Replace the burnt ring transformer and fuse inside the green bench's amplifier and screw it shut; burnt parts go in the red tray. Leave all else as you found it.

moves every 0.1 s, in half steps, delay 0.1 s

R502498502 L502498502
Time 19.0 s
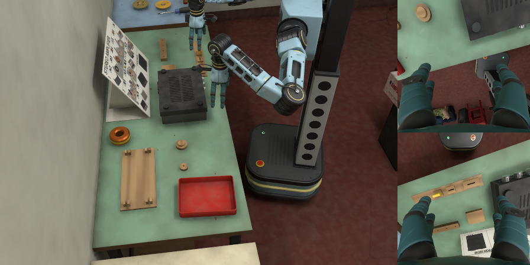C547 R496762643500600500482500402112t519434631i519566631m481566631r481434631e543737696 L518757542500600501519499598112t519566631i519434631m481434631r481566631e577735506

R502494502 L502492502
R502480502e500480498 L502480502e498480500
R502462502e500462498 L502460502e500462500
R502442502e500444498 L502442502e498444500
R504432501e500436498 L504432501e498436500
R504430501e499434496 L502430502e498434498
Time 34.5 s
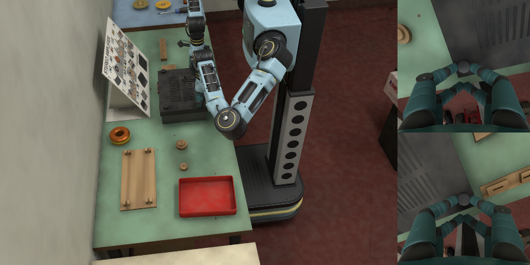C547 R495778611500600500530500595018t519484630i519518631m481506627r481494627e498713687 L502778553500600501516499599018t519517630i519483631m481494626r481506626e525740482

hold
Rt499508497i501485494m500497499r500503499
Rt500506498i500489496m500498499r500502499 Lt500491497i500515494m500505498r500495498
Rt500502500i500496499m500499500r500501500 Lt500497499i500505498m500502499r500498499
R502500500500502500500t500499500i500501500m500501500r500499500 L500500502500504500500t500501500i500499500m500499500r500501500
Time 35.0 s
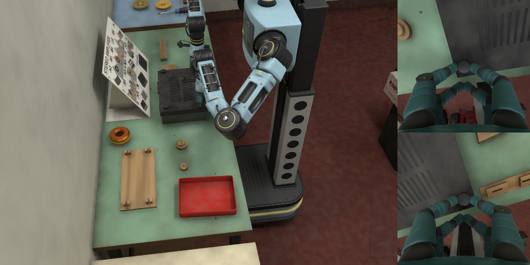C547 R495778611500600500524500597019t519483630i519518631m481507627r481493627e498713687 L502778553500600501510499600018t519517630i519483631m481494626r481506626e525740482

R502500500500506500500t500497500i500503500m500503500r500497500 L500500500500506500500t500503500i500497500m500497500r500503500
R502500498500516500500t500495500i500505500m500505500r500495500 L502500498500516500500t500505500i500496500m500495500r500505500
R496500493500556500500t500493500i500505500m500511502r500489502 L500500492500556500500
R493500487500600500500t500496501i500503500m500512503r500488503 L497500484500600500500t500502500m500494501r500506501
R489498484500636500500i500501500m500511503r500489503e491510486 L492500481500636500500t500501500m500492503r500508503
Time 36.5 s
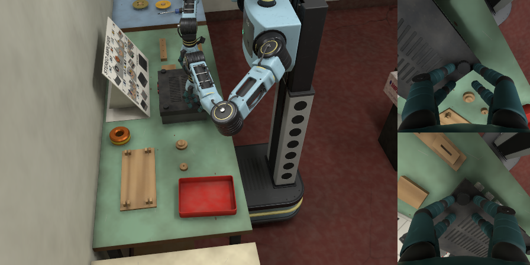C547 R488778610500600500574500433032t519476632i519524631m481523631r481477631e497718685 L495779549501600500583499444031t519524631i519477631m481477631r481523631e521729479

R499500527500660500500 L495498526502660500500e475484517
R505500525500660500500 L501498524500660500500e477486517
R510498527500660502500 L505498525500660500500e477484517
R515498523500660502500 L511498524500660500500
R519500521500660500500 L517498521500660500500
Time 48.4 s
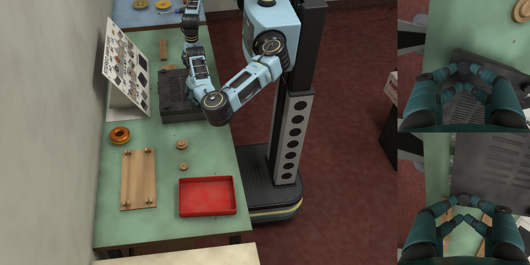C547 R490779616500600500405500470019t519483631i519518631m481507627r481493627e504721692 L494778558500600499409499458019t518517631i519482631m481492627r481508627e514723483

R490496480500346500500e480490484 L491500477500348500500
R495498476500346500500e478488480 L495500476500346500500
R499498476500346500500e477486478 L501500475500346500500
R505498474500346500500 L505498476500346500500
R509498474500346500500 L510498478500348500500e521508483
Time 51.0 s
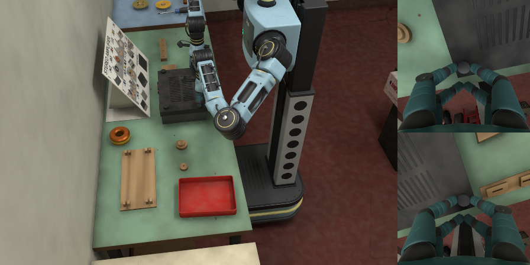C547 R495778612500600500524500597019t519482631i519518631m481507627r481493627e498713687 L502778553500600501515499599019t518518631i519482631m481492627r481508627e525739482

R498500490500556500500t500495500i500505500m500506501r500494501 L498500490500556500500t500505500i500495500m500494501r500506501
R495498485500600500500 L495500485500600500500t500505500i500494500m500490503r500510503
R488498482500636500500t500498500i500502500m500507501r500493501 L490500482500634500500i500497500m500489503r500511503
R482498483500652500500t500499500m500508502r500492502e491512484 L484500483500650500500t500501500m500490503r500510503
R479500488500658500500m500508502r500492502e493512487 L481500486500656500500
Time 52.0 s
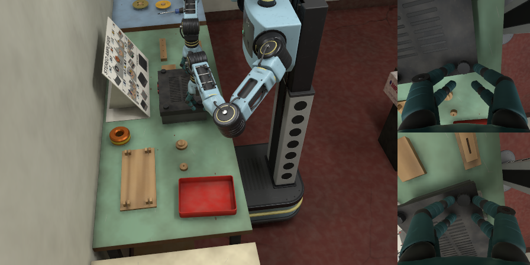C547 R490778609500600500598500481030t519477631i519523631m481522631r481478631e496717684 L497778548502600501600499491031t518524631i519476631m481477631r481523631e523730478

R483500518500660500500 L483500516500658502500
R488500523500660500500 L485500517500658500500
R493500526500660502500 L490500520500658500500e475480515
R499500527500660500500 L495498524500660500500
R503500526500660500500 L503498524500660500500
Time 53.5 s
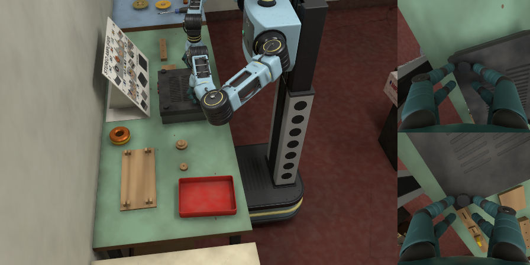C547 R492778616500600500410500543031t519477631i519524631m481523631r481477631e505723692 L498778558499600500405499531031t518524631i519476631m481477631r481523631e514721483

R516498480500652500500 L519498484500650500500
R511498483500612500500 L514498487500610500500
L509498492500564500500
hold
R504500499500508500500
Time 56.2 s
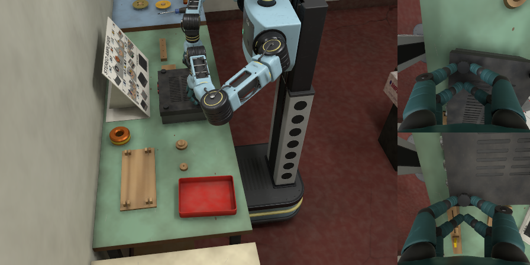C547 R490778616500600500402500481019t519483630i519518630m481507627r481493627e504722692 L495778558500600499405500468019t519517631i519482631m481492627r481507627e514722483

R484498481500346500500 L487500478498346500500
R487498478500346500500 L493498475500346500500
R493498475500346500500e478486480 L497498474500346500500
R499498474500346500500 L501498475500348500500
R503498475500344500500 L505498476500348500500
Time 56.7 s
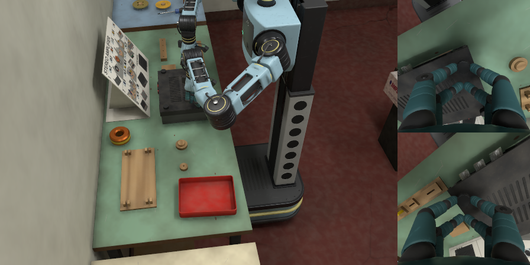C547 R487778614500600500468500405019t519483631i519518630m481507627r481493627e501720689 L492778554501600499481499402019t519517631i519482631m481492627r481507627e517725481

R509498476500346500500 L512498477500348500500e520508486
R516498476500346500500 L516498480500348500500
R520498480498346500500 L521498483500348500500
R523498483500346500500 L524498487500348500500
R526496487500346500500 L525498493500346500500
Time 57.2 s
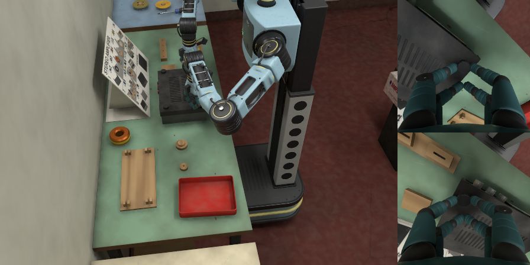C547 R488778610500600500567500426019t519483631i519518630m481507627r481493627e497718685 L494778549501600500575499434019t519517631i519482631m481492627r481507627e521728478

R527496492500346500500e490482492 L528500496500346500500
R528496498500344500500 L527500503500346500500
R527496503500344500500 L526500507500348500500e509522504
R526498509500346500500 L525500511500348500500e504522509
R523498512500346500500 L522500516500348500500e503524514
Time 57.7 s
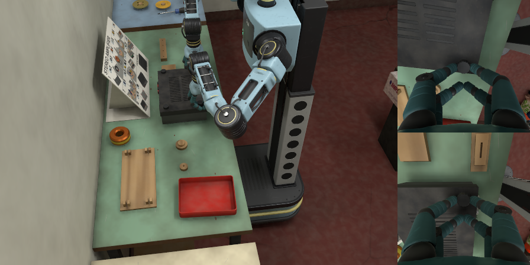C547 R492778609500600500598500522019t519482631i519517630m481507627r481493627e496715684 L499778548500600501595499531019t519517631i519482631m481492627r481507627e525732477

R520498516500346500500 L516500519500346500500e500530520
R516498519500354500500 L512500520500354500500e499532523
R511500516500394500500 L508500517500392500500t500493498i501513495m500501500
R506500509500438500500 L504500509500438500500
hold
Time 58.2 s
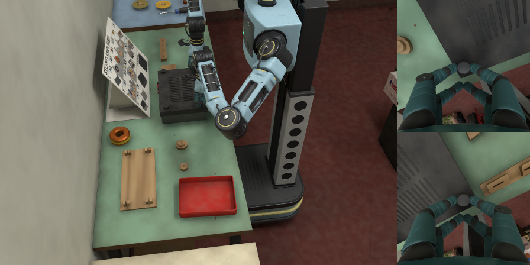C547 R495778611500600500535500594019t519482631i519517630m481507627r481493627e498713687 L502778553499600501526499596019t519517631i519482631m481492627r481507627e525738481

hold
hold
hold
Rt500506498i500492498m500498500r500502500 Lt500494498i501510497
R502500500500504500500t500502499i500497499m500499500r500501500 L502500500500502500500t500498499i500503499r500499500
R502500498500506500500t500499500i500501500m500501500r500499500 L502500500500506500500t500501500i500499500m500499500r500501500
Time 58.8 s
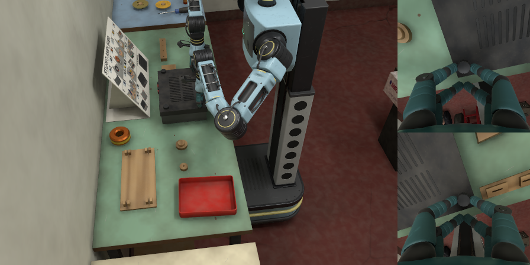C547 R495778612500600500524500597019t519482631i519518631m481507628r481493628e498712687 L502778553499600501515499599019t518518631i519482631m481492627r481507627e525738481

R501500496500516500500t500497500i500503500m500503500r500497500 L502500498500516500500t500503500i500497500m500497500r500503500
R496500491500556500500t500495500i500505500m500505500r500495500 L498500492500556500500t500505500i500495500m500494500r500506500
R491500487500600500500t500494500i500506500m500511502r500489502 L495500485500600500500t500506500i500494500m500490502r500511502
R487500484500636500500t500497500i500504500m500512502r500488502 L490498482500634500500t500503500i500496500m500489503r500511503
R485498485500652500500i500501500m500511502r500489502 L486498482500650500500i500499500m500490503r500510503
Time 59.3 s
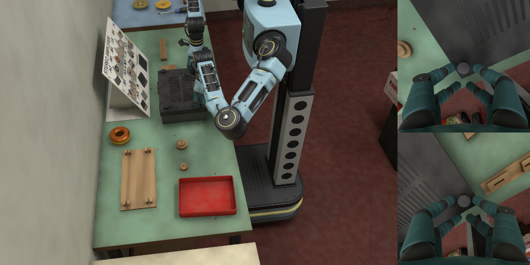C547 R494778610500600500555500583031t519477631i519523631m481514629r481486629e497713686 L502778552500600501547499588030t518524631i519477631m481486628r481514628e525737480

R481498488500658500500m500507502r500493502 L483498485500656500500
R478498492500660500500e494510491 L479498488500658500500r500504501e492466489
R477500497500660500500m500502501r500498501 L476498493500658500500m500498501r500503501e488468492
R476500503500660500500 L477498499500658500500m500498501e484472499
R479500508500660500500m500501500r500499500 L478498504500658500500e481478506
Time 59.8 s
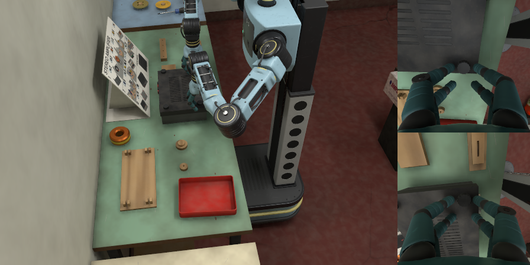C547 R490778609500600500600500491031t519476631i519524631m481523631r481477631e496716684 L498778548501600501600499502031t518524631i519477631m481478631r481523631e524731477

R480498514500660500500 L480498510500660500500e479480508
R485498517500660500500 L483498516500660500500
R488500521500660500500 L488500519500660500500
R493500524500660500500 L490498522500658500500
R499500525500660500500 L495498524500658500500
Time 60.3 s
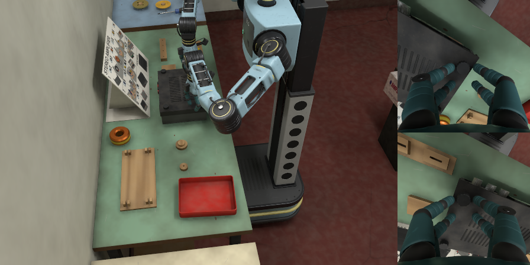C547 R487778611500600500547500412031t519476631i519524631m481523631r481477631e498718686 L494778550501600500557499418031t518524631i519477631m481476631r481523631e520727479

R505498525500660500500e519504521 L499498525500658500500
R509498525500660500500 L505500525500658500500
R513500522500660500500 L511500524500658500500e478482515
R518500519500660500500 L515498522500658500500
R521500514500660500500 L520498516500660500500
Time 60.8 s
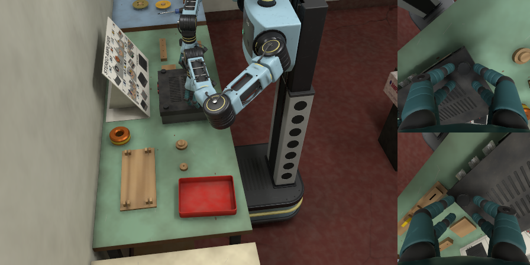C547 R488778615500600500443500417031t519476631i519524631m481523631r481476631e502720690 L493778555500600499455499411031t518524631i519477631m481476631r481523631e515725482

R524498509500660500500 L523500512502658500500
R527500503500660500500 L524500507502658500500
R528500496500660500500e507516503 L525498503500658500500
R527500492500660500500e501514496 L526498499500660500500
R524500489500660500500 L527498492500660500500
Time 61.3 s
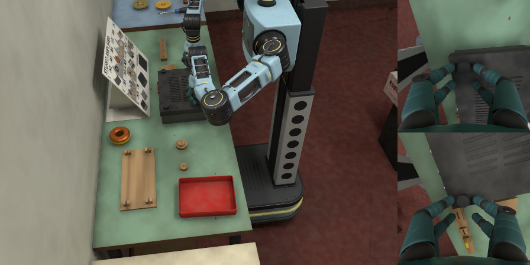C547 R491778616500600500401500512031t519476631i519524631m481523631r481476631e505723692 L497778558499600499400499499031t518524631i519477631m481476631r481523631e514721483

R521498483500660500500 L524500487500658500500
R518498480500652500500 L519500484500650500500
R513498483500610500500 L514500487500610500500
R508500490500564500500 L509500492500564500500e503486493
hold
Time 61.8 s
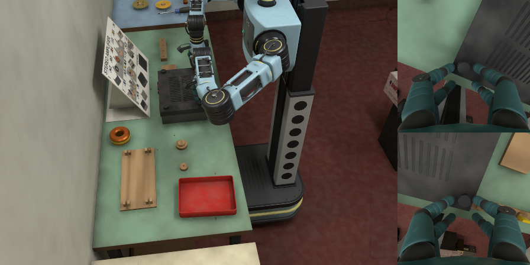C547 R494778613500600500464500593031t519476631i519524631m481523631r481476631e504727690 L501778556499600500451499587031t518524631i519477631m481476631r481523631e515718481

hold
hold
hold
Rt500505500i500496500m500495500r500505500 L502498500500498500500t500495500i500505500m500505500r500495500
R502498502500498500500
R505498503500496500500i500496500 L500498500500496500500m500505500
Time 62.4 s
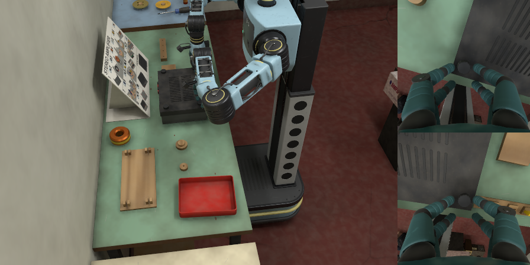C547 R494778613500600500471500596030t519477631i519523631m481523631r481477631e504728689 L502778556499600500457499590029t518523631i519477631m481477631r481523631e515717481

Rt500504500i500496500m500495500r500505500 Lt500496500i500504500m500505500r500496500
R502500502500496500500i500496500m500497500 L500500502500496500500t500497499i500504499m500505499r500496499
R502500502500496500500t500503499i500496499m500496499r500504499 L502500502500496500500t500494498i500509497m500509497r500492497
R500500502500492500500t500505498i500491497m500492497r500508497 L502500502500492500500t500492497i500513495m500511495r500489496
R500500502500484500500t500508497i500487495m500489495r500511495 L500500502500484500500m500509496
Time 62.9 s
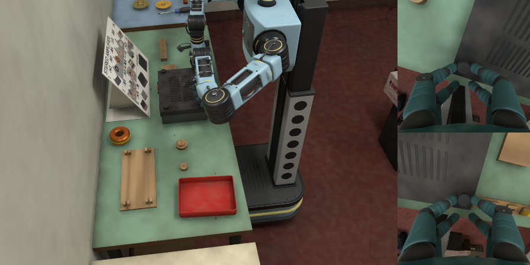C547 R495778614500600500468500595021t519482631i519519631m481516631r481484631e504727690 L501778556499600500455499589020t518518631i519482631m481485630r481516630e515717481

R499500504500470500500m500491496r500509496 L499498504500470500500t500492498i500513496m500507498r500493498
R497498507500450500500t500509498i500487496m500493498r500507498 L497498507500450500500
R494498511500416500500t500508497r500503499e502482512 L494498509500416500500m500502500
R489500515500384500500e502476512 L488498513500386500500
R485500515500362500500m500498499e503476514 L484500511500364502500
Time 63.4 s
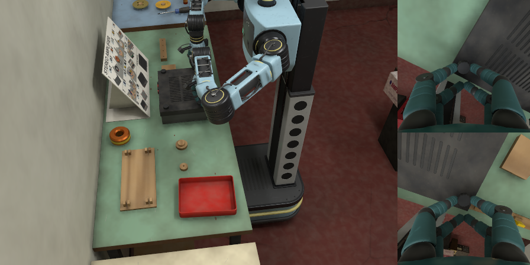C547 R494778614500600500451500587019t519483631i519518631m481507627r481493627e505726691 L501778557499600500439499579019t518517631i519482631m481494627r481507628e514718482

R482500512500352500500e500478508 L479500508500352502500
R479498506500348500500 L478500502500348500500t500493498i500511496m500500499r500499500
R478498502500346500500 L477498499500346500500m500499500r500501500
R477498499500346500500 L478498494500348500500t500494498i500510496
R480498492500346500500 L482498489500348500500
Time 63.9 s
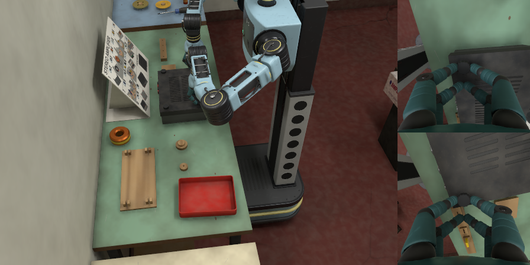C547 R491778616500600500400500502019t519483630i519518631m481507627r481493627e505722692 L496778558500600499401500488019t518517631i519482631m481493627r481508628e514722483

R481498488500346500500e483486489 L484500483500348500500t500493498i500511496m500501500r500499500
R484498483498346500500 L488500480500348500500t500492497i500513495m500502499r500497499
R488498480498344500500 L493500477498346500500e515508485
R491498477500344500500 L497500476498346500500m500502499
R497498476500346502500 L501500475500346500500
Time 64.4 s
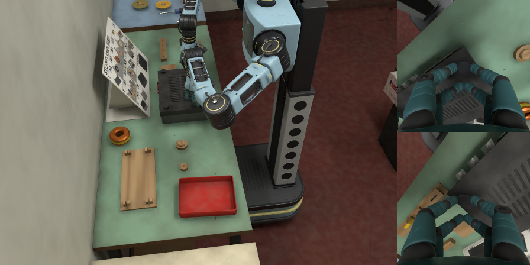C547 R488778615500600500440500420019t519483630i519518631m481507627r481493627e502720690 L492778555500600499451500413019t518517631i519483631m481493627r481508628e516725482

R503498475500346502500 L505500474500348500500
R509498474500346502500e479488478 L511500475500348500500
R513500475500346500500 L514500479500348500500
R518500480500346500500 L519500482500348500500
R521500483500346500500 L522500485500348500500
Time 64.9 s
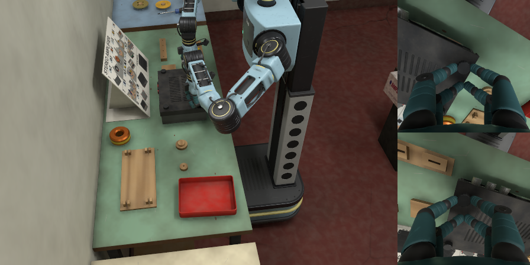C547 R487778611500600500550500413019t519483630i519518631m481507627r481493627e498718686 L493778550501600500560499420019t518517631i519482631m481493627r481507628e520727479

R524500489500346500500 L525500491500348500500e517516492
R525500493500346500500 L526500497500346500500e513516495
R526500499500346500500 L527498503500346500500
R525498503500346500500e498484502 L526498507500346500500
R524498509500346500500e501480506 L525498511500348500500
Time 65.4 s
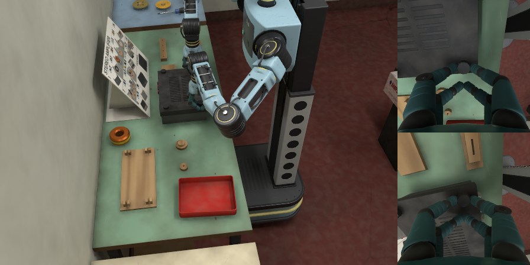C547 R490778609500600500600500490019t519483630i519518631m481507627r481493627e496717684 L498778548501600501600499501018t518517631i519482631m481493627r481507628e524731477

R521500514500346500500e504478509 L523500514500348498500
R518500517500346500500 L518500519500348500500
R514500518500354500500 L512500520500354500500
R511498514500392500500 L508498517500394500500
R506496509 L504496509500438500500
